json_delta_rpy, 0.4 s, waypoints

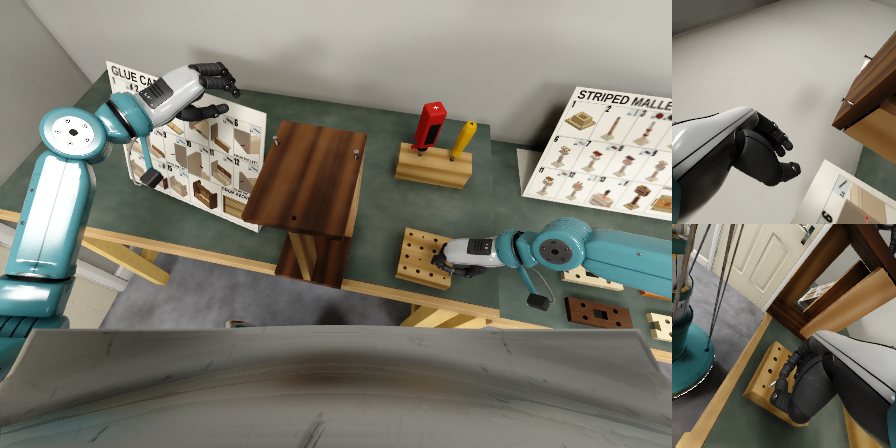R 302 -244 874, -1 -1 -100, 37 93 -1, 0, tips 18 35 106, 19 51 107, 7 44 67. L 532 194 1125, 63 -42 -65, -32 62 -72, 21, tips 15 -29 124, 21 -64 126, 4 -65 125. Base. Head 0 62. Camera 95 0 1479, 47 0 -88, 0 -100 0

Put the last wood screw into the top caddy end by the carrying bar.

{"right": {"position": {"x": 2.3, "y": 2.8, "z": 6.0}, "thumb": {"thumb_x": 0.5, "thumb_y": 0.8, "thumb_z": -0.4}, "index": {"index_x": 0.3, "index_y": -1.4, "index_z": -1.2}, "middle": {"middle_x": 0.0, "middle_y": 0.1, "middle_z": -0.2}}, "left": {"position": {"x": -2.0, "y": 0.0, "z": 0.0}, "thumb": {"thumb_x": -0.5, "thumb_y": 0.7, "thumb_z": 0.4}, "index": {"index_x": 0.0, "index_y": 0.1, "index_z": 0.0}, "middle": {"middle_x": 0.0, "middle_y": 0.2, "middle_z": -0.1}}, "base": {"forward": -0.3, "left": -0.4, "turn_left": 0.0}}
